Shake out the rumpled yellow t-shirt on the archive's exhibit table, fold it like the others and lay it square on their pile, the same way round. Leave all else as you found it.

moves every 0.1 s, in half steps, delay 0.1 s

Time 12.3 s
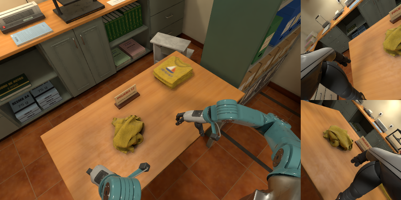C552 R534679346500600500415500553096t515488623i521606624m504606625e616669339 L459656285500600500585500447096t515512623i521394624m504394625e462648214

hold
B502497500
B508489500
B517479500
B525469500
B531461500
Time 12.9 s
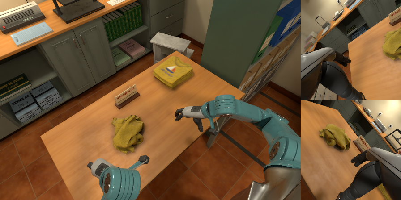C552 R533679356500600500415500553096t515488623i521606624m504606625e615669350 L457656295500600500585500447096t515512623i521394624m504394625e460648224

B536455500
B538452499
B538451499
B536454500
B533459500
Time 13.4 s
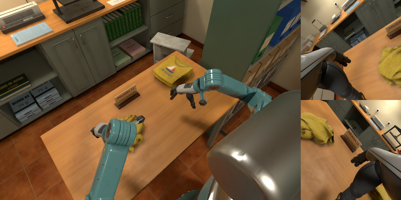C552 R529679389500600500415500553096t515488623i521606624m504606625e611669382 L454656328500600500585500447096t515512623i521394624m504394625e457648257

B527465500
B520474500
B513484500
hold
hold
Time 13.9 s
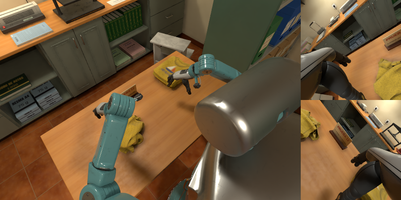C552 R527679404500600500415500553096t515488623i521606624m504606625e610669398 L452656344500600500585500447096t515512623i521394624m504394625e455648273

hold
hold
hold
hold
hold
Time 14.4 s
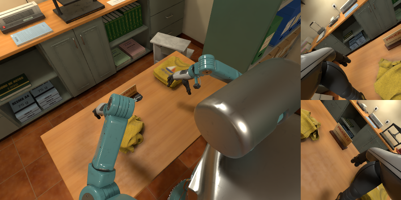C552 R528679404500600500415500553096t515488623i521606624m504606625e610669397 L452656343500600500585500447096t515512623i521394624m504394625e455648272

R495500497500498500500t500503501i500497501m500497500 L501504496500504500500t500497501i500503501m500503500
R485502494500494500500t500508501i500492501m500491500 L499510494502508500500t500492501i500508501m500509500e491500479
R475502492500490500500t500511501i500489501m500488500 L498516489503512503500t500489501i500511501m500512500e482498463
R466502488500488500500t500511500i500488500m500488500 L497522485505518503500t500489500i500512500m500512500e479496450
R451502482500484500500t500503500i500499500m500499500 L501530480506524501500t500489500i500511500m500512500e480502436
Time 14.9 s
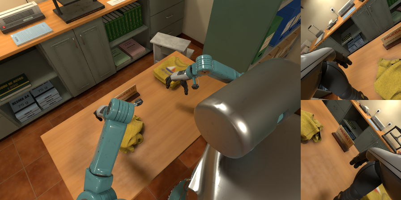C552 R523679402501600500412500547080t515499624i521594626m504595625e606669399 L452659341499600502580502440081t515501624i521406626m504405625e452648265

R440502477500480500500t500513501i500492501m500496500 L502536474506530501500t500495500i500502500m500502500e487516427
R432500475500476500500t500504500i500497500m500496500 L501540469508534502500t500491500i500505500m500504500e494528422
R430500475500476502500t500511500i500493500m500495500 L500544467507536504500t500497500i500502500m500502500e501536420
R430498473500476502500t500498499i500503499m500499500 L500544467507536504500t500496500i500504500m500505500e508540422
R432500474500476502500i500501500m500499500 L501544469507534504500t500497500m500501500
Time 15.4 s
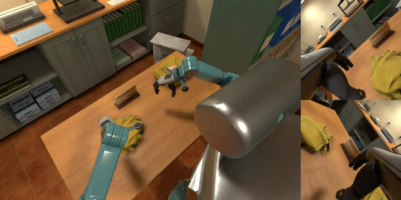C552 R506679396501600500404501529065t515509625i521588626m504590625e588670402 L452669334497600509559509419064t515492624i521413626m504413625e451655246

R432500475500476500500 L501544469510534502500t500485500i500509500m500504500
R430502475500476500500t500498500i500499500 L504546468510536502500t500499500i500501500m500502500
R430502475500476502500 L504546466507536504500t500494500i500504500m500504500
R431502477500476502500 L503546464507536504500t500507500i500497500m500501500
R431502477500476500500 L502546466507534504500
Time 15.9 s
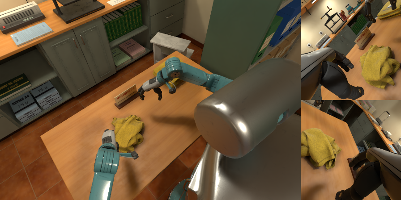C552 R488680389501600500400501507070t515504624i521589626m504590625e571671401 L453681326498599517530516406053t515486625i521418626m504416625e455659226

R432504475500476500500 L500546467508534502500m500499500
R433502478500476502500 L499544469508534502500
R437500481500478502500 L498540473507532504500
R444500485501482502500 L497532477507526504500
R457502490502486500500 L499524479506522501500
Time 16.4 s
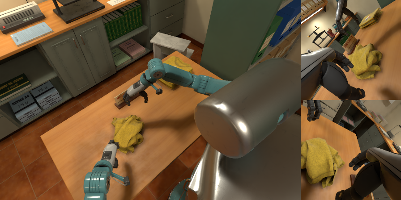C552 R471680384501600500401501487070t515504624i521589626m504589625e556668398 L453692319501597524502524403060t515491625i521416626m504416625e459658213

R471502493500488500500 L502516484504516501500
R481500495500492502500 L503510488502510500500
L501506494
L499502498500502500500
L500500500
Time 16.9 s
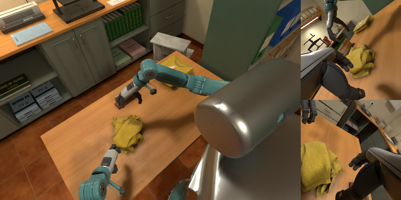C552 R466680383500600501402500481070t515504624i521589626m504589625e552667397 L453694316502597526494526404060t515491625i521416626m504416625e460657210

R500502500
hold
R496500499t500501500 L502500500500498500500t500495500i500504500m500505500
R492502498500498500500t500508500i500496500m500497500 L502500500498494500500
R486502499t500503500i500499500m500498500 L503500503498490500500t500495500i500504500m500505500
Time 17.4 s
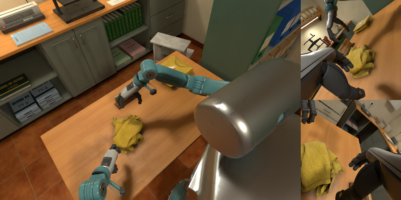C552 R466681383500600501402500481068t515506624i521588626m504589625e551667396 L453694316502597525495525403054t515488625i521418626m504419625e460657210

R484504498500496500500t500506500i500497500m500498500 L503500505496486499500t500496500i500505500m500505500
R480506497500496500500t500498500i500499500m500499500 L505500505496480499500t500498500i500502500m500501500
R474510496500496500500i500499500 L504500507494476499500t500489498i500508499m500504499
R468512496500494500500m500499500 L506504510494470499500t499500500i500501500m500501500
R466516498500492500500t500499500 L505504512492464498500t500491499i500508499m500505499
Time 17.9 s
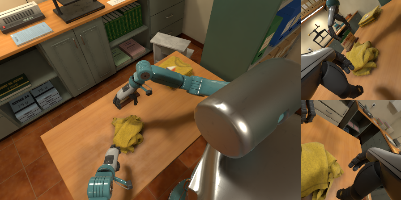C552 R460683382500600500403500477064t515508624i521586626m504587625e547666394 L454695318499598521514521403040t515479624i521425625m504424625e461660212

R464518496500492500500 L506504516492462498500t500503500i500498500m500500501
R466518496500492500500 L505504515492460498500t500502500m500499500
R468518495500492500500 L506506516494460499500
R470518495500492502500 L506504516494460499500
R472520495500492502500 L506506516493462496500
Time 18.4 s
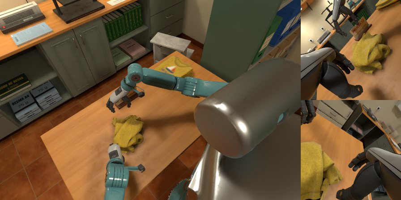C552 R451688381501600500405501470064t515507624i521586626m504587625e540664391 L456696321494599514547515413043t515482624i521424625m504424625e463669223

R474520496500494500500 L504508517491462496500
R477522494500494500500 L504510517492462498500
R481524495500492500500 L506508518492462498500
R482526496500490500500 L506510520493462496500e509518564
R482524496501490502500 L505512522495460497500
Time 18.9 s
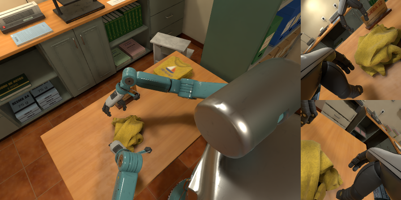C552 R445694379501600500407501463064t515507624i521586626m504587625e535662387 L457698325495600505575507434044t515482624i521424625m504423625e466676238

R482526496501490502500 L505516522497460497500
R482526496500490500500 L507520522497462495500
R486526497500492500500 L506522520497464495500
R488524499500492500500 L504520519497466495500
R492522500500492500500 L502516517497472497500
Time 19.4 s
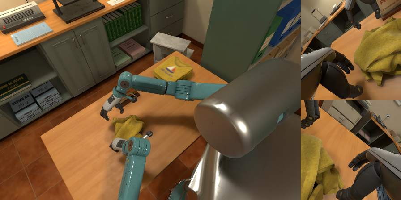C552 R441700379501600500411501455064t515507624i521586626m504586625e531661384 L458703331498600501593502463044t515482624i521424625m504423625e472680253

R494516499 L503512515499478498500
R496514499500496500500 L502510511499484498500
R498510500500496500500 L500508508499488498500
R498506500 L499504506500492500500
L498502501
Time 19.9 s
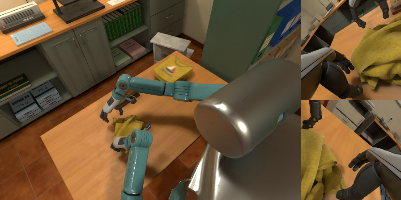C552 R440704379500600500412500452064t515507624i521586626m504586625e530660382 L458705333500600500597500476044t515482624i521424625m504423625e475681259

hold
L500500500500500500500
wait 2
R500506500 L500504502
R500514498 L500510502
R502522499 L500516502
R502524499 L498520501
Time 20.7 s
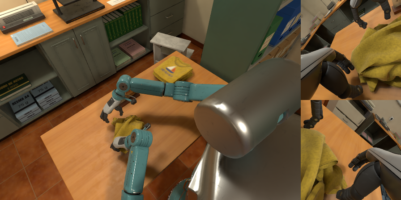C552 R440706378501600500412500452064t515507624i521586626m504586625e530661382 L458707334500600500597500477044t515482624i521424625m504423625e475682259

R500526498501500502500 L496524501
R498528500 L496526501500498498500e499500494
R500524500 L496520501
R502516500 L496514501
R504508501 L500508502
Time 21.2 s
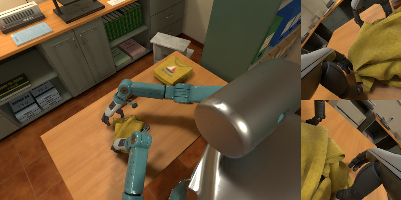C552 R440712378500600500412500452064t515507624i521586626m504586625e531663380 L457712334501600500597499478044t515482624i521424625m504423625e475682258

hold
hold
hold
hold
R500504500 L500502500
R500506500 L500504500
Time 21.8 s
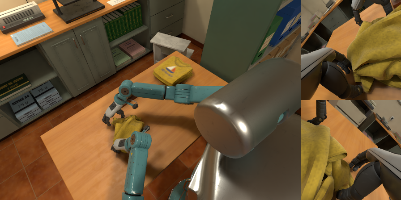C552 R441713378499600501412500452064t515507624i521586626m504586625e531663380 L457713334501600500597499478044t515482624i521424625m504423625e476682258

R500506500 L500506500
R500506500 L500506500
R500506500 L500506500
R500506500 L500506500
hold
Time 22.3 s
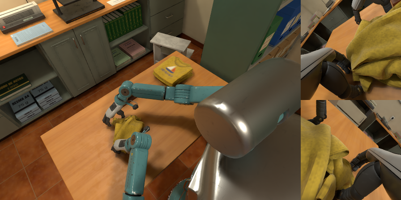C552 R441714378500600501412500452064t515507624i521586626m504586625e531663380 L457714334501600500597499478044t515482624i521424625m504423625e476683257

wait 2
R498502500 L500502500
R498504500 L500504500
R500504500
R500506500 L500506500
R500508500
Li500500501
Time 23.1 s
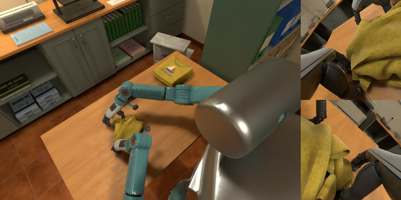C552 R441715378499600501412500452064t515507624i521586626m504586625e530663380 L457715334500600500597500478044t515482624i521424625m504423625e476683257

Rm500501500
hold
Li501500500
hold
Rm500501500
Rt500503500i500498500m500498500 Lt500497500i500503500m500502500
Rt500505500i500496500m500495500 Lt500495500i500505500m500505500
hold
Ri500495500m500495500 Lt500496500i500505500m500505500
Rt500506500i500495500m500495500 Lt500497500i500505500m500505500
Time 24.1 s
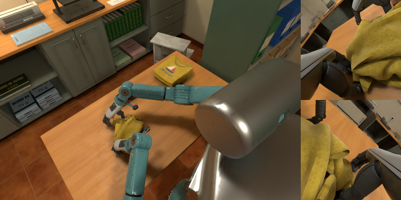C552 R440715378499600501412500452059t515508624i521584625m504581625e530663380 L457715334500600500597500478035t515478624i521427625m504428625e476683257

Rm500495500 Lt500497500i500505500
R502506500i500495500m500495500 Lt500497500i500506500m500505500
Rt500505500i500495500m500495500 L500506498t500496500i500506500m500505500
Rt500505500i500495500m500495500 Lt500496500i500506500
R502508500t500505500i500495500m500495500 Lt500496500i500506500m500505500
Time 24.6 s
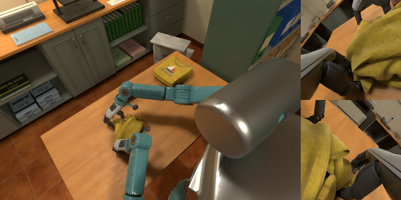C552 R441715378499600500412500452049t515512624i521579626m504574625e531663380 L457714334500600500597500478024t515473624i521433626m504436625e476683257

Rt500505500i500495500m500495500 Lt500496500i500506500m500505500
Rt500505500i500494500m500495500 Lt500496500i500507499
Rt501505500m500495500 Lt500496500i500507499m500505500
Rt501505500i500494500m500495500 Lt500496500i500506500m500505500
Rt500505500i500494500m500495500 Lt500496500i500504500m500505500
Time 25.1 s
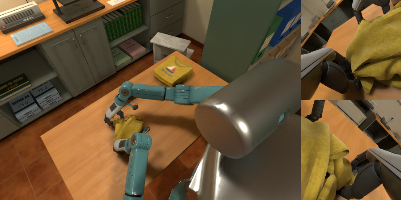C552 R441715378499600500412499452040t515515624i521574626m504566625e531663380 L457715334500600500597500478011t515468624i521442625m504443625e476683257

Rt500506500i500494500m500495500 Lt500496500i500505500m500505500
Rt500506500i500493499m500495500 Lt500496500i500506500m500505500
Rt500506500i500493499m500495500 Lt500495500m500505500
Rt500506500i500493500m500495500 Lt500495500i500506499m500505500
Rt500506500m500495500 Lt500495500i500507498m500505500
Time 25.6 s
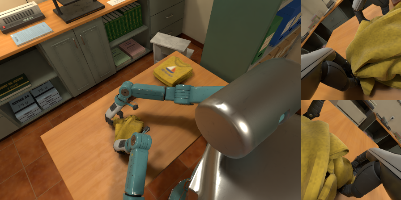C552 R441715378499600501412500452027t515520625i521566625m504559625e531663380 L457714334500600500597500478000t515463625i521447626m504450625e476683257

Rt500507500i500495500m500495500 Lt500494500i500502500
Rt500508500i500494500m500495500 Lt500493500
Rt500508500i500493500m500495500 Lt501487496i499508497m500503498
Rt500509499i500494500m500495500 Lt502475490i498517493m500507496
Rt500510499i500493500m500495500 Lt504466483i497524489m501510494
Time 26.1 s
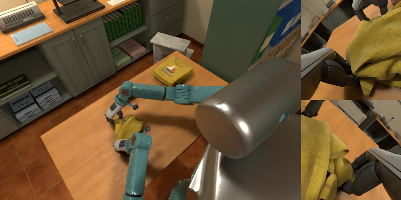C552 R441714378500600501412500452016t515524626i521558626m504552626e531663380 L457714334500600500597500478000t515461625i522448626m504454625e476683257

R498510500t500511499i500493500m500495500
Ri500493499
Rt501509499i500492498m500497499
Rt500510499
Rt501509498m500497499
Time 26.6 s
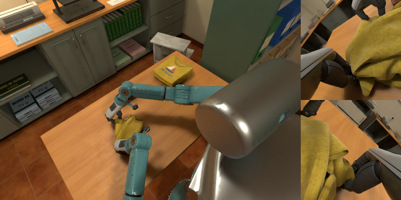C552 R441714378500600501412500452005t515529626i521550626m504548626e530663380 L457715334501600500597500478000t513458625i521449626m504456624e476683257

Rt502521494i499489496m500493497
Rt503531488i498482492m501490494
Rt504536485i497480490m501488493
Ri497480490
hold
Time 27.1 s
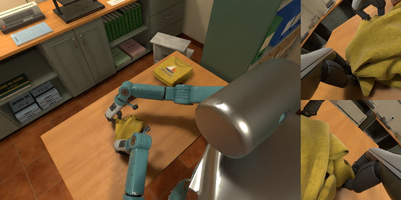C552 R441714378500600501412500452002t515531625i521548625m506548626e530663380 L457715334501600500597500478000t513457624i522448626m503456624e476683257

hold
Lt506471486
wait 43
R500508500
R500506500 L500504500
R500504500
L500502500
hold
R500502500
hold
hold
hold
hold
hold
hold
hold
hold
hold
R500496500 L499496498500502500500
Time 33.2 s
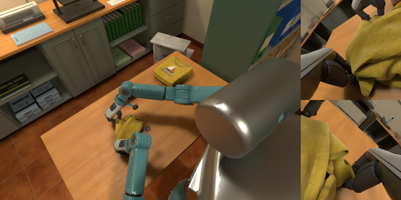C552 R441714378499600501412500452002t515531625i521548625m506548626e531663380 L457714334501600500597499478000t513455624i522448626m503455624e476683257

R500488500 L499488498
R502474500500502498500 L499472498500504500500
R502462500500504498500 L500460498500508502500
R504454499498508501500 L499456496500514502500
R507452498497510503500 L499456496501518504500
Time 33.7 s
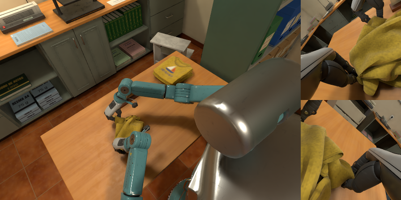C552 R441707378500600500411500454002t515531625i521548625m506548626e532663382 L457707334500600500596500471000t513455624i522448626m503455624e474681257

R511450496497512505500 L498452493503520505500
R513450497497514505500 L496452491503522505500
R515452497497514505500 L495454488501522504500
R515454497499514506500 L491454486503522505500
R517456498499514504500 L489456487503522505500e471478475
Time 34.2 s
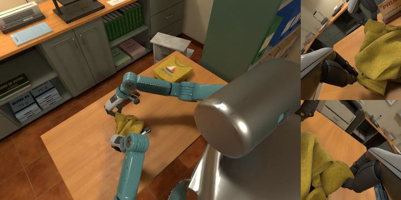C552 R444694377494600499406494466002t514531625i521548625m506548626e538666386 L456695331495600503588505454000t513454623i522447626m503455624e468677252

R519460498497512503500 L489462487501520504500
R516472500497508503500 L490470491501514504500
R512484501500506502500 L493480494501508502500
L497490497500504500500
hold
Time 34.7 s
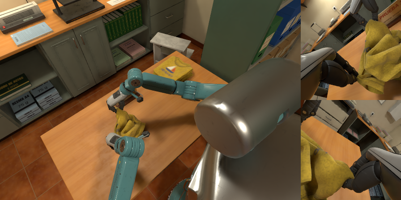C552 R448688377492600498404492473002t514531625i521548625m506548626e541667388 L454688329493600505582508444000t513454623i522448626m503455624e464674248

hold
hold
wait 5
R504492501500502502500 L499492498502502500500
R509484504499504504500 L495484497503504503500
R515470506499506506500 L491472494505504505500
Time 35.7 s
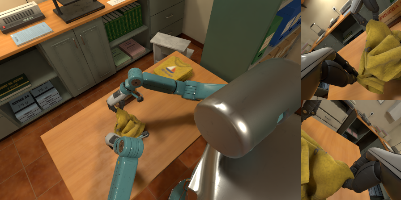C552 R448686377491600498404491474002t514531625i521548625m506548626e542667389 L453686329492600506582510443000t513454623i522448626m503455624e463673248

R519458505498506508500 L488462491504504507500
R525442508497510512500 L485448486506506510500
R530432513496512516500 L481434483510508511500
R532426514496514516500 L478426480509508513500
R532424514496514516500 L476422480511508513500
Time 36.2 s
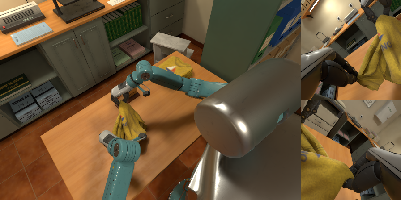C552 R455671380479598497404479483002t514531625i521548625m506549627e548668393 L448672325484598513577521440000t513454623i522448626m503455624e459668244

R534422514496514516500 L476422482511508513500e474464479
R535422517496514518500 L473420483511508513500
R535422517498514518500 L473418483511510513500
R535422517500516518500 L474416481513510513500
R535420517501516521500 L472420479515510516500
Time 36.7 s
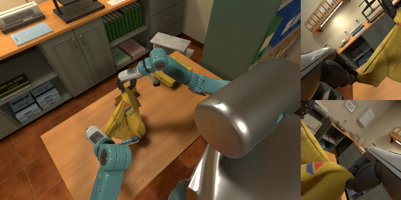C552 R463650384464593499407464496002t514531625i521548625m506549627e552666398 L441651321474593525569536437000t513454623i522448626m503455624e453660239

R537420517501516523500 L470422478517510516500
R539422519501518523500 L470420478517512516500
R539422519503518521500 L472418479517510516500
R536426521503518521500 L470424480515510516500
R532432522504518519500 L467434484515508514500
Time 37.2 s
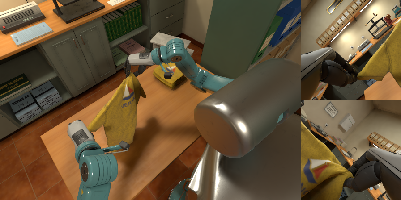C552 R472630387446584506417445509001t517533625i521550626m506547626e555663401 L435630318465584542556554437000t514454623i522447626m503455624e451654232

R526442519502514517500 L472444487514508512500
R522452518501512513500 L476454488510504511500
R518466519502510509500 L480466489506502508500
R513476515502506507500m500493495 L484478490505502505500
R505486512 L488490491
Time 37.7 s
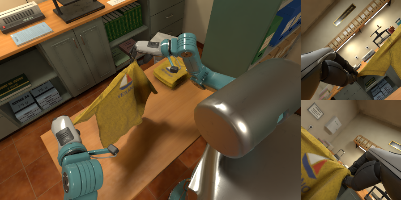C552 R476619390437577512425436516000t522536625i521551626m505544624e554660403 L430618317462577551547564439000t514454623i522447627m503456624e450651229

R504494509
hold
Rm502494497
hold
hold
